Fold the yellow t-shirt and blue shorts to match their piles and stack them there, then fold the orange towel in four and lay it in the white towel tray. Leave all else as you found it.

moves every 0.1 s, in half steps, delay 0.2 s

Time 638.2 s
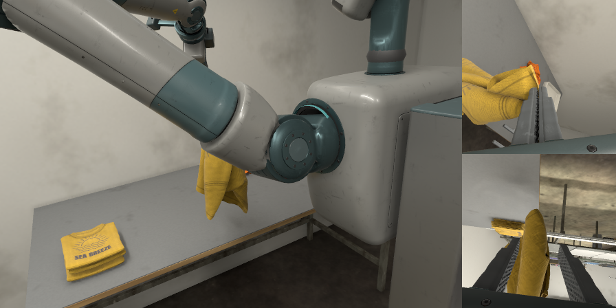C520 R543609508422550462544500410060e652628498 L478524479501557582501418557002e437480349

hold
hold
hold
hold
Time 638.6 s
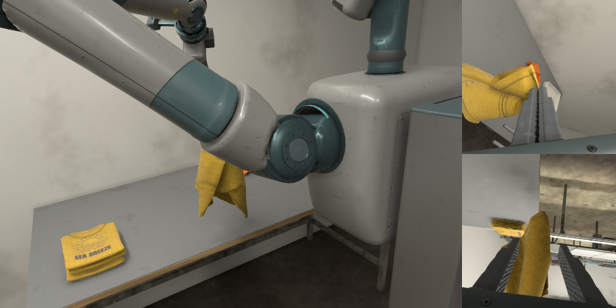C520 R543609507422550462544500410060e652628498 L478524479501557582501418557002e437480349

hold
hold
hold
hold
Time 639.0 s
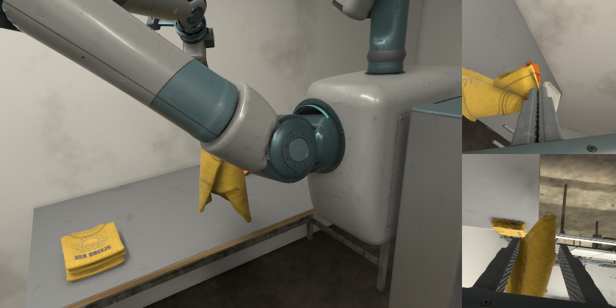C520 R543609507422550462544500410060e652628498 L478524479501557582501418557002e437480349

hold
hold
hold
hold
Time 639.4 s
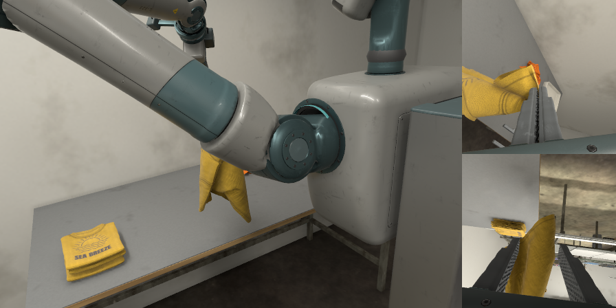C520 R543609507422550462544500410060e652628498 L478524479501557582501418557002e437480349

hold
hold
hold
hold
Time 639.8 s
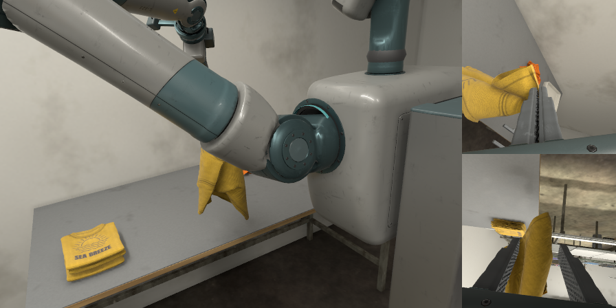C520 R543609507422550462544500410060e652628498 L478524479501557582501418557002e437480349

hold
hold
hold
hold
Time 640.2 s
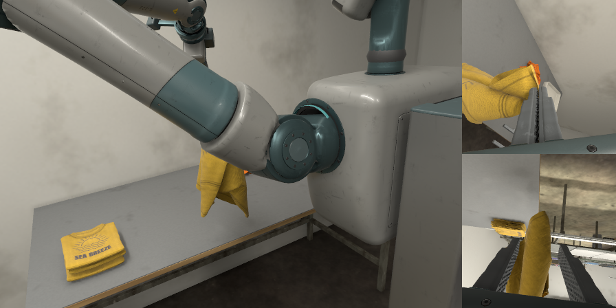C520 R543609507422550462544500410060e652628498 L478524479501557582501418557002e437480349

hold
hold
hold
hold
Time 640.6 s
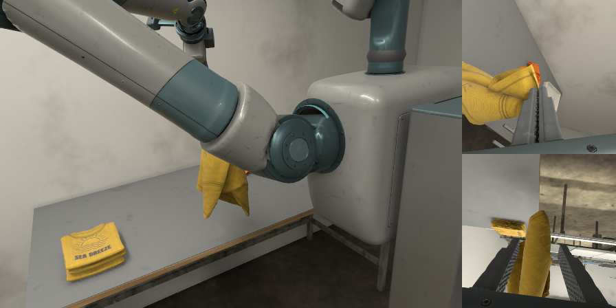C520 R543609507422550462544500410060e652628498 L478524479501557582501418557002e437480349

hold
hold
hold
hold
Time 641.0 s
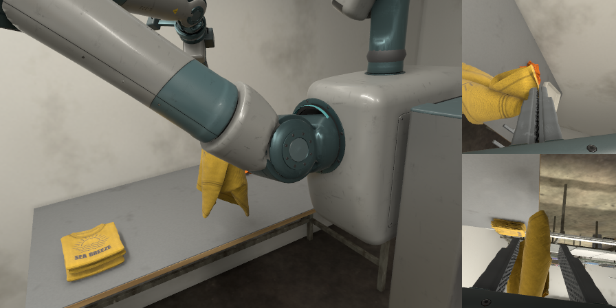C520 R543609507422550462544500410060e652628498 L478524479501557582501418557002e437480349

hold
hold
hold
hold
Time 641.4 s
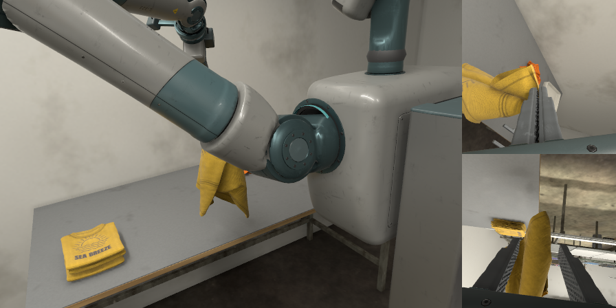C520 R543609507422550462544500410060e652628498 L478524479501557582501418557002e437480349

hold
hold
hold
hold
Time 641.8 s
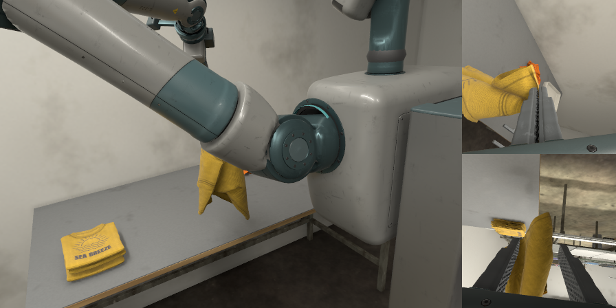C520 R543609507422550462544500410060e652628498 L478524479501557582501418557002e437480349

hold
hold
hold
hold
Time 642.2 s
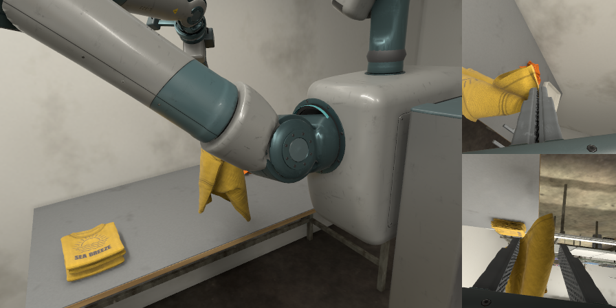C520 R543609507422550462544500410060e652628498 L478524479501557582501418557002e437480349

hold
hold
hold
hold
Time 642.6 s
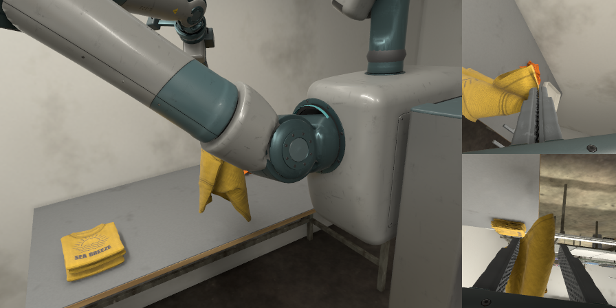C520 R543609507422550462544500410060e652628498 L478524479501557582501418557002e437480349

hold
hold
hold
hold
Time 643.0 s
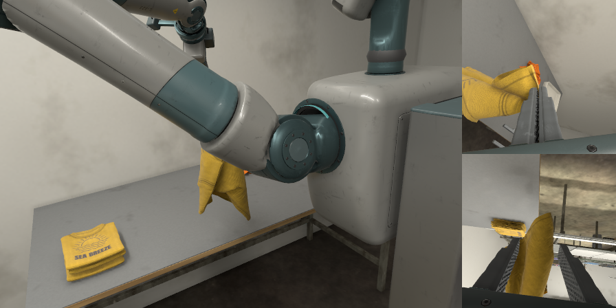C520 R543609507422550462544500410060e652628498 L478524479501557582501418557002e437480349

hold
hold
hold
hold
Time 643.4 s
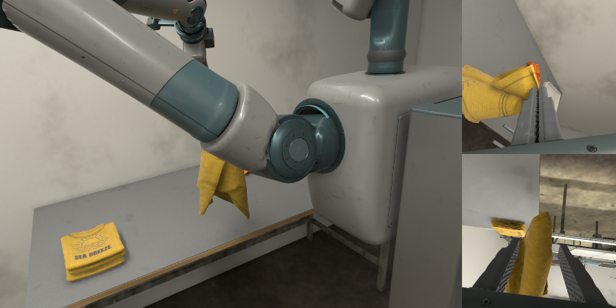C520 R543609507422550462544500410060e652628498 L478524479501557582501418557002e437480349

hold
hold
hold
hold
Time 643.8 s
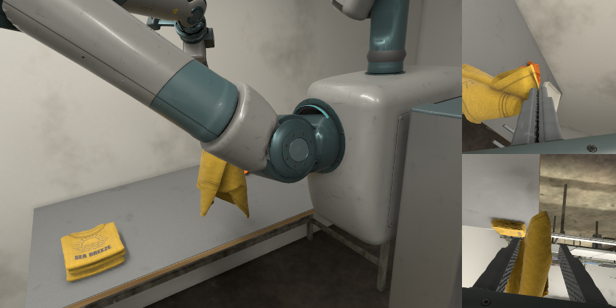C520 R543609507422550462544500410060e652628498 L478524479501557582501418557002e437480349

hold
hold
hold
L502498500496498499500
L501498504492494499500e503488524
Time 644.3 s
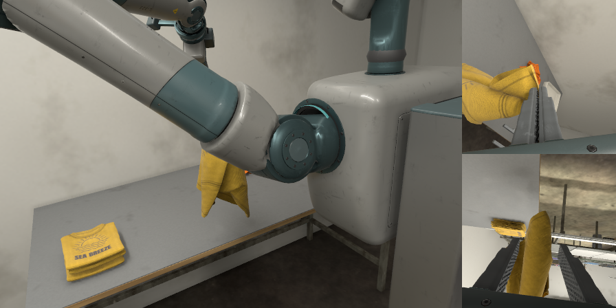C520 R543609507422550462544500410060e652628498 L478524479501557582501418557002e437480349

L501498506486492498500
L503496510484490498500e508480541
R502498498 L505496509481488497500e507480550
L506496511479486497500e504482558
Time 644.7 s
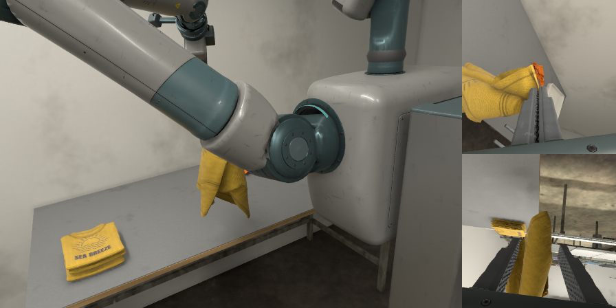C520 R543609507422550462544500410060e652628498 L477524480499563578498422563002e438477353

L506496511477486495500e505482564
L504496512475486495500e506482570
L504494512473484496500e506484574
L504494514473484496500e507486578
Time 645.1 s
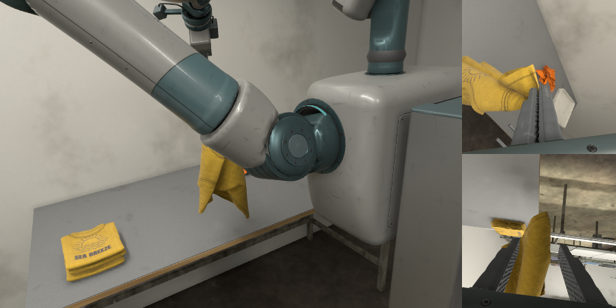C520 R543609507422550462544500410060e652628498 L478524483495572569491431572002e439474363

L506494513473484496500e509488582
L506494513473482496500e511490581
L506494513473482496500
L506494511473484496500
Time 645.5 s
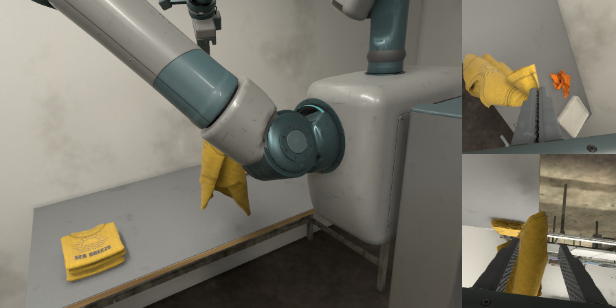C520 R543609507422550462544500410060e652628498 L478523485491583556482444581002e440472375

L505494509475486495500
L505494509477486495500
R500498498 L503494508479486497500
L503494508481486497500
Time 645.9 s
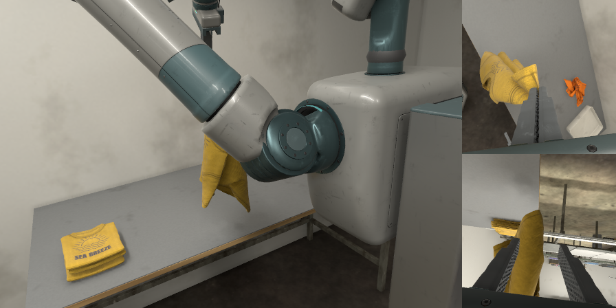C520 R543609507422550462544500410060e652629498 L479522488489590542473457586002e444469386

L503494506484488498500
L505496505486490498500
L504496501
hold
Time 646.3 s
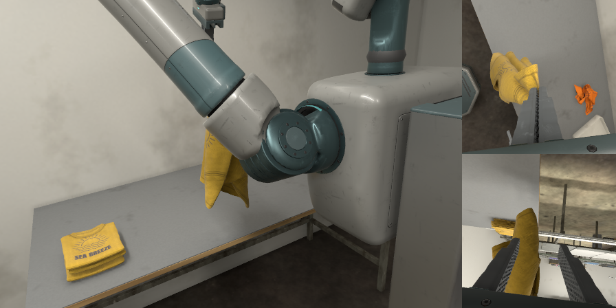C520 R543609508422550462544500410060e652629498 L480522489488594531466467588002e449466393

L501498496498500500500
L499498496
hold
hold
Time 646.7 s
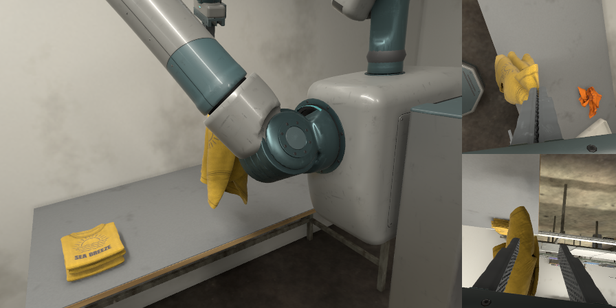C520 R543609507422550462544500410060e652629498 L480522489488595529465469588002e450466394

hold
hold
hold
hold
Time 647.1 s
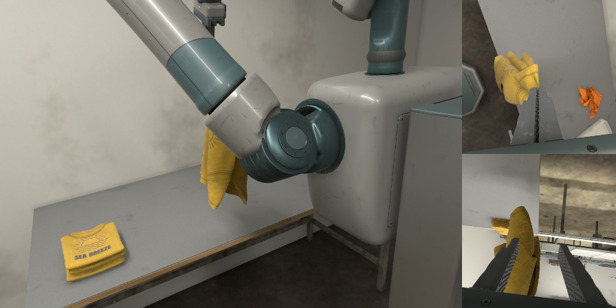C520 R543609508422550462544500410060e652629498 L480522490488595529465469588002e450466394

hold
hold
hold
hold
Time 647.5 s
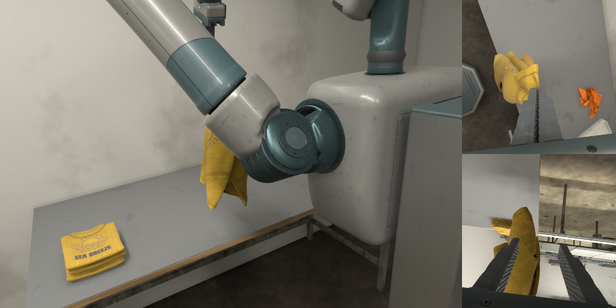C520 R543609507422550462544500410060e652629498 L480522490488595529465469588002e450466394

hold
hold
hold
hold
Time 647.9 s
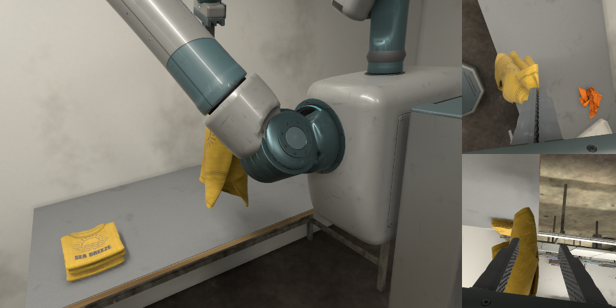C520 R543609507422550462544500410060e652629498 L480522490488595529465469588002e450466394

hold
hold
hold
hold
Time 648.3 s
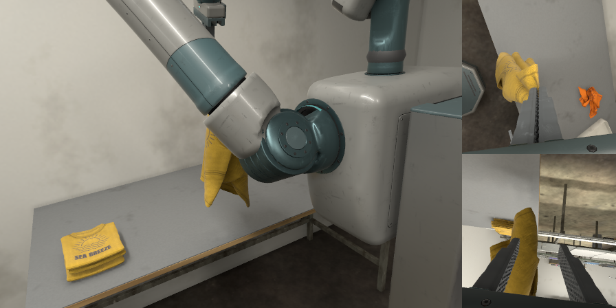C520 R543609507422550462544500410060e652629498 L480522490488595529465469588002e450466394

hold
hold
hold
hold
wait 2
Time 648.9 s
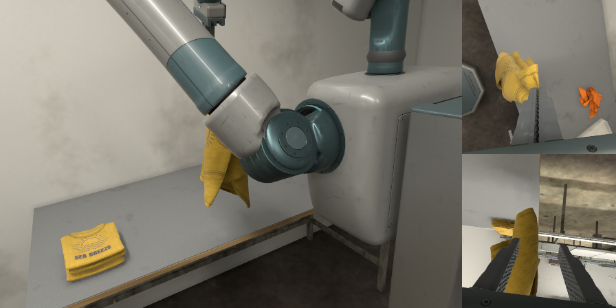C520 R543609507422550462544500410060e652629498 L480522490488595529465469588002e450466394

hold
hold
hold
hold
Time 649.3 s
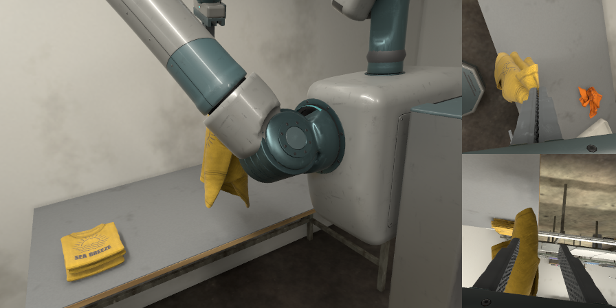C520 R543609507422550462544500410060e652629498 L480522490488595529465469588002e450466394

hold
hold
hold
R502494498
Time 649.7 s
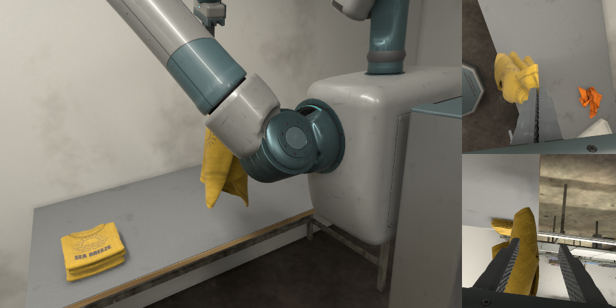C520 R543609507422550462544500410060e652629498 L480522490488595529465469588002e450466394

R502488498e496490501 Le495494505
R500478498e496480499 L499500496e493486505
R500468498e496470499 Le491476505
R499462496e498462498 Le489472508
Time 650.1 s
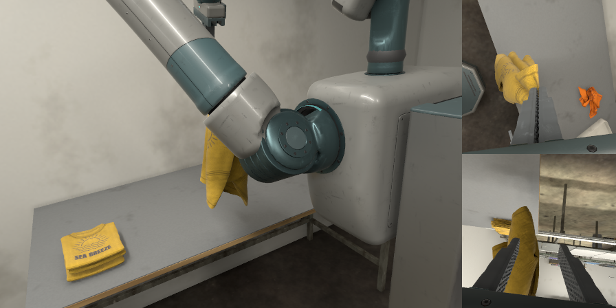C520 R543608508422550462544500410060e652627498 L480522490488595529465469588002e449465394

R499456496e498456500 Le487468510
R499452496e498452500 Le487466510
R500450498e498450500 L502498498500500498500e487464510
R502452498e498454500 Le489466510
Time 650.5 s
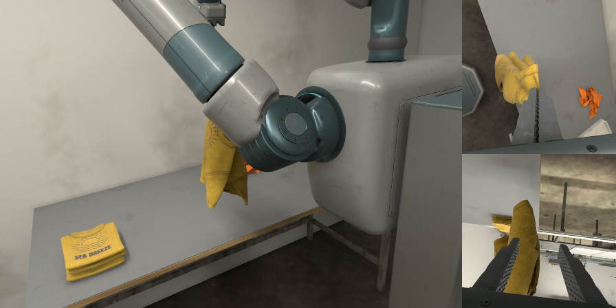C520 R543602507422550462544500410060e652620498 L480522490487595529465469588002e448459395

R502456498e498458500 Le491470509
R502464498e498466500 Le491476509
R500472498e498474500
L499498496
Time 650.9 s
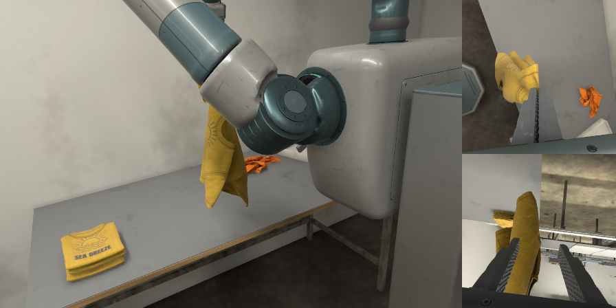C520 R543594507422550462544500410060e652613498 L480522490488595529465469588002e446453396

hold
hold
hold
hold
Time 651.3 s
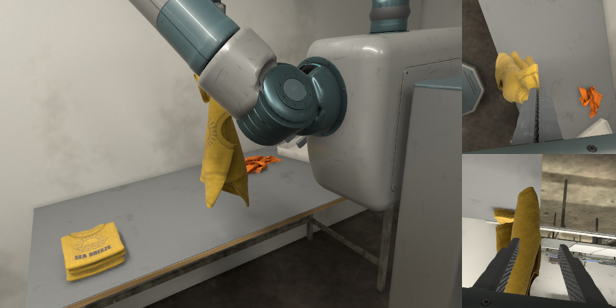C520 R543592508422550462544500410060e652611498 L480522490488595529465469588002e446452396

hold
L500496500 B499500500
L500498502 B498501500
L501498506 B496502500
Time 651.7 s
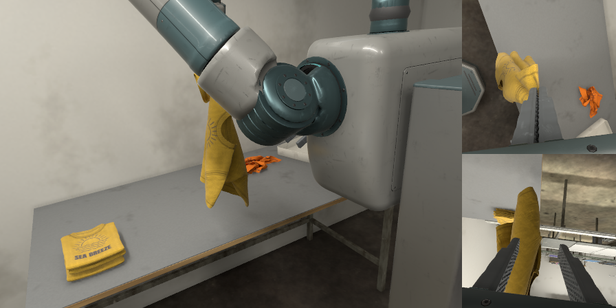C520 R543592507422550462544500410060e652611498 L480522490488595529465469588002e446452396

L499498508 B495502500
L498496512 B493503500
L498496516 B492503500
L497498521 B491504500
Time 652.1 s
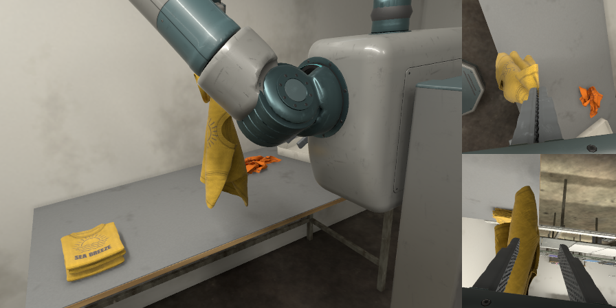C520 R543592505422550462544500410060e652611495 L480522489488595529465469588002e446452395

L497498523 B490504500
L496500527 B489505500
L496498529 B488505500
L496498531 B488505500
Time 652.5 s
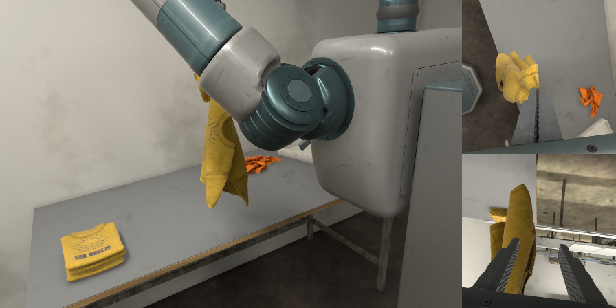C520 R544592500422550462544500410060e653611491 L480522489488595528465469588002e448453394

L496498533 B487505500
L497498535 B486506500
L495498537 B485506500
L495496537 B485506500
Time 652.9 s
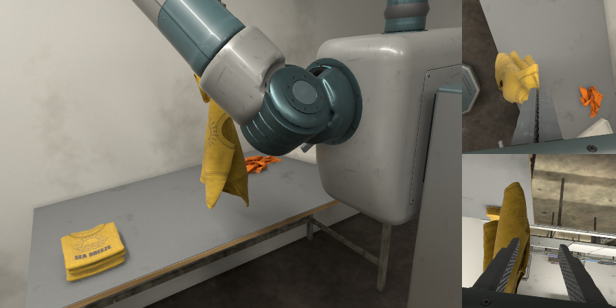C520 R545592494422550462544500410060e654611484 L480522489488595528465469588002e450453393

L495498537 B485507500
L495498539 B485507500
L493498539 B485506500
L493498539 B485506500
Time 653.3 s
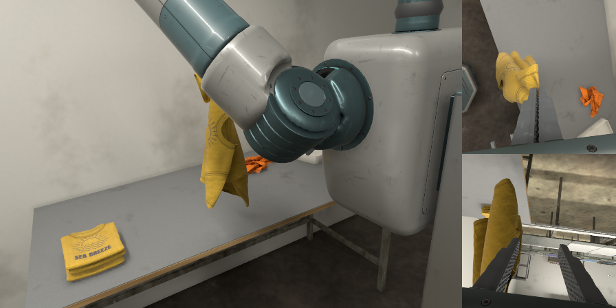C520 R546592487422550462544500410060e655611477 L480522488488595528465469588002e452455391

L495498539 B485506500
L495498537 B486506500
L495498535 B486506500
L495498535 B487506499
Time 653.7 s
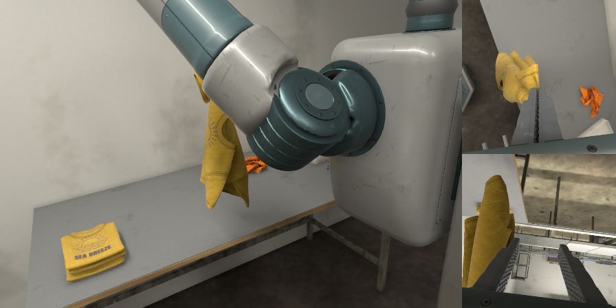C520 R547591480422550462544500410060e656611470 L480522488488595528465469588002e455456390

L496498533 B488505499
L496496531 B489505500
L496498529 B489505501
L497498525 B490504500
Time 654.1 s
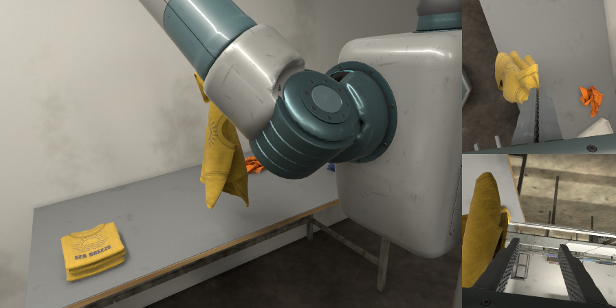C520 R547592474422550462544500410060e656611464 L480522489488595528465469588002e458458390

L497498519 B491503500
L498498518 B493503500
L498498516 B494503500
L498498512 B495502500
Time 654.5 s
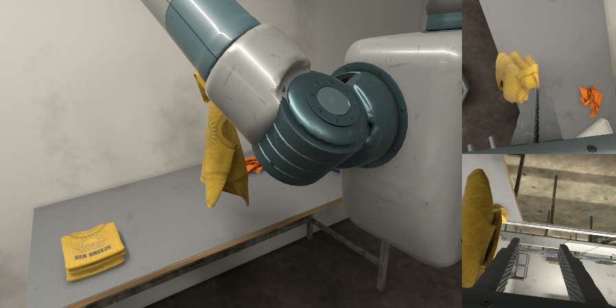C520 R548591470422550462544500410060e657611460 L480522489488595529465469588002e460459389

L497498506 B496501500
L498498502
L500498500
hold
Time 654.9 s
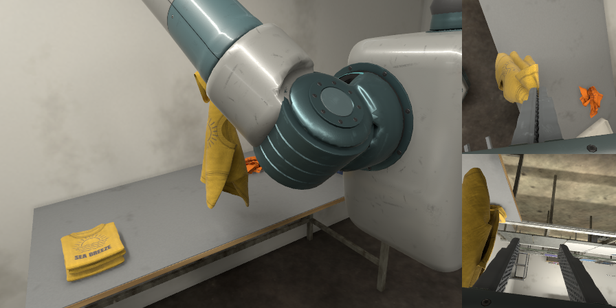C520 R548591468422550462544500410060e657611458 L480522489488595529465469588002e461459389

L500498498
hold
hold
hold
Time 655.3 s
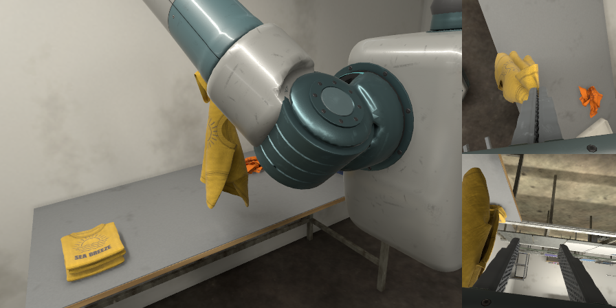C520 R548592469422550462544500410060e657611458 L480522490488595529465469588002e461459389

L499498496
hold
R496500499500502500503 L498500498500498500500
R488502498500508502500 L497500496500496500500
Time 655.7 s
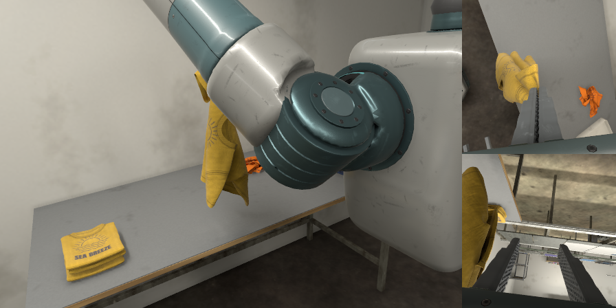C520 R548592468422550462544500410060e657611458 L480522490488595529465469588002e461459389

R479506495501514504492 L499500496500492500500
R471506494501520506500 L499498494500490500500
R467508492501526506500 L499498494500488500500
R463512493499528506500 L499498496500486500500
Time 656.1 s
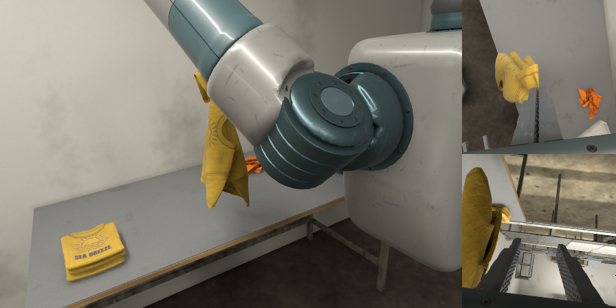C520 R545593468419548467538501407055e657613456 L480522490487595528462469587002e461459389

R459514494499532506495 L497500496500484500500
R455514494499534508500 L499500496500484500500
R455514494501536508500 L499500496500482500500
R453514494501536508500e456550427 L499500496502482500500
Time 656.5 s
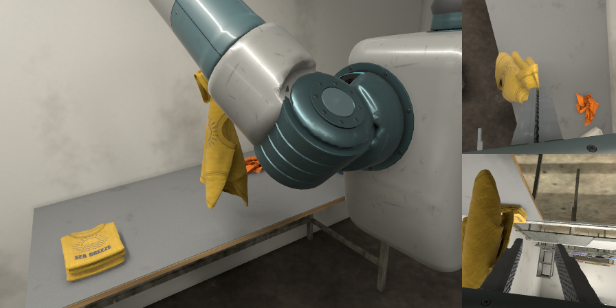C520 R539595468413545482521501402050e654620448 L480522490485595527454469583002e463458390

R455514494499536508496e447552421 L497500496502482500500
R455514494499536508500e442550415 L497500496502482500500
R457512494499536508500e442546413 L497500496500482500500
R459512496501536508500e439542411 L499500496500482500500
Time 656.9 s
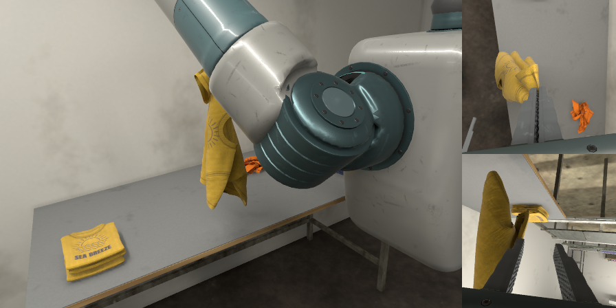C520 R531598467409541501500502400046e647628435 L479523489482595526446469578002e465457391

R463512495501534508500e439536411 L501500496500484500500
R467510496501530508500e440530413 L501500496500484500500
R471510494501526506503 L499498496500486500500
R475510495501524504500 L500498498500488500500
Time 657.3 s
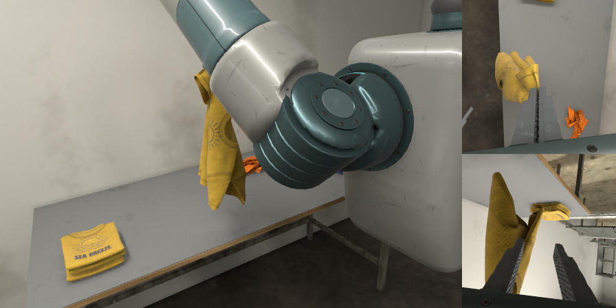C520 R524600467409537519480501402046e637634420 L479523489480595524438469572002e467456392

R479506497501518504496 L500498498500492500500
R488504498
hold
R500500498500502500500
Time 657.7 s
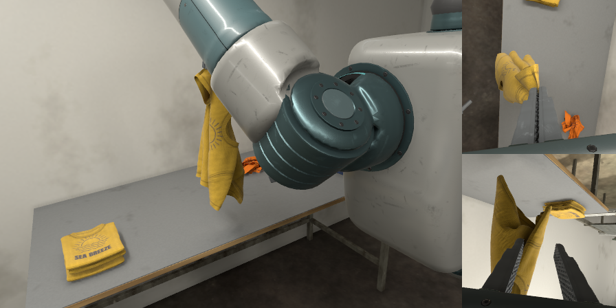C520 R521602466411534529470501405045e630637409 L479523489478595522434469569002e469456393

hold
hold
hold
hold
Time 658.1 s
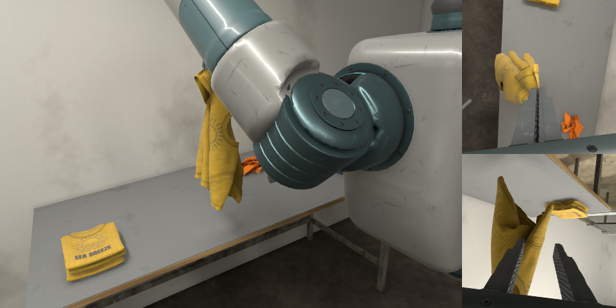C520 R520602466411534529469501405045e630637408 L479523489478595522434469569002e469456393

hold
hold
L501498496
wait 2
L499498496
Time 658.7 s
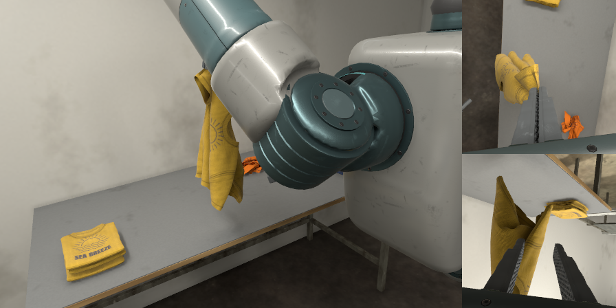C520 R520602466411534529469501405045e630637408 L479523489478595522434469569002e469456392

hold
hold
hold
hold
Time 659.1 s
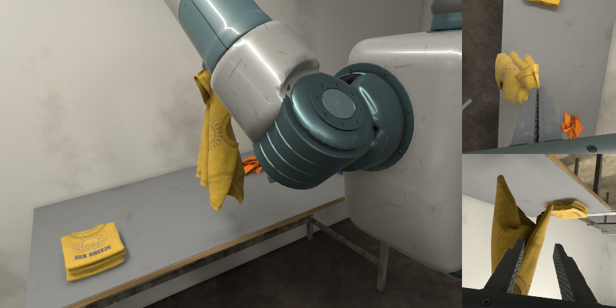C520 R520602466411534529469501405045e630637408 L479523489478595522434469569002e469456392

hold
hold
hold
hold
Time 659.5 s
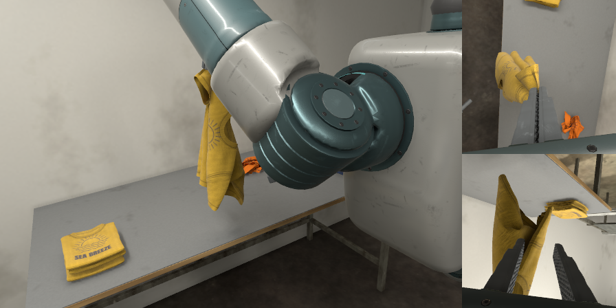C520 R520602466411534529469501405045e630637408 L479523489478595522434469569002e468456392

hold
hold
hold
hold
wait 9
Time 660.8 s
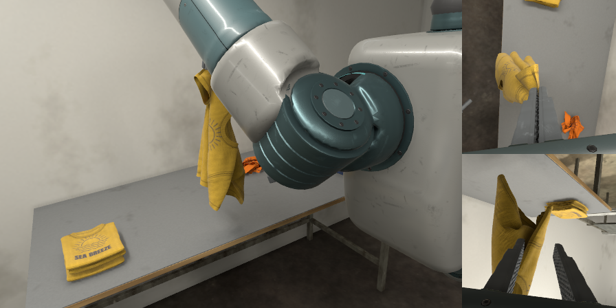C520 R520602466411534529469501405045e630637408 L479523489478595522434469569002e469456392

hold
hold
hold
hold
